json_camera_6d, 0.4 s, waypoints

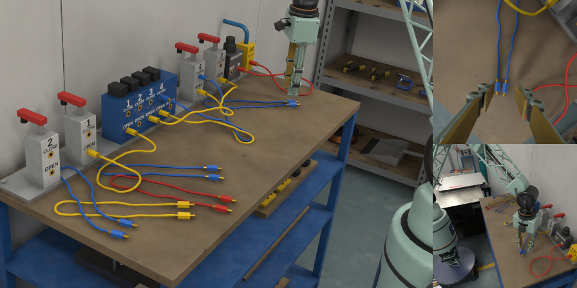R 246 -194 1953, -9 87 48, -12 -49 86, 50. Base. Camera 823, 9 -87 -48
{"arm": {"position": [0.246, -0.194, 1.953], "rotation": [-0.988, -0.017, -0.153, -0.125, -0.490, 0.863], "gripper": 0.050}, "base": [0.000, 0.000, 0.000]}

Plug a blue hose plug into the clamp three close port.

{"arm": {"position": [0.218, -0.167, 1.971], "rotation": [-0.989, -0.021, -0.145, -0.117, -0.488, 0.865], "gripper": 0.020}, "base": [0.000, 0.000, 0.000]}
